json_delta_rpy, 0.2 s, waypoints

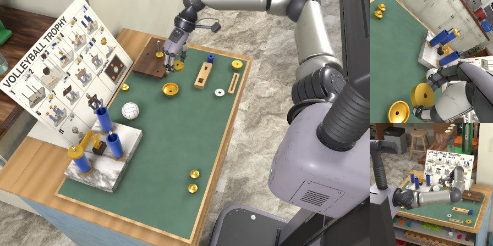R 467 -274 169, 0 0 -100, 38 93 -1, 32, tips 13 15 104, 20 60 105, 6 60 105, -9 36 47. Base. Camera 207 372 866, 19 -53 -83, -94 -33 -1

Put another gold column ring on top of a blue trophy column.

{"arm": {"position": {"x": 29.4, "y": 40.0, "z": 22.9}, "rotation": {"roll": 0.2, "pitch": -0.2, "yaw": -6.5}, "grip": 0.21, "thumb": {"thumb_x": 1.0, "thumb_y": 14.9, "thumb_z": -3.0}, "index": {"index_x": -0.9, "index_y": -8.4, "index_z": -1.7}, "middle": {"middle_x": -0.3, "middle_y": -7.5, "middle_z": -2.1}, "ring": {"ring_x": 0.0, "ring_y": 0.0, "ring_z": -0.1}}, "base": {"forward": 0.0, "left": 0.1, "turn_left": 0.0}}
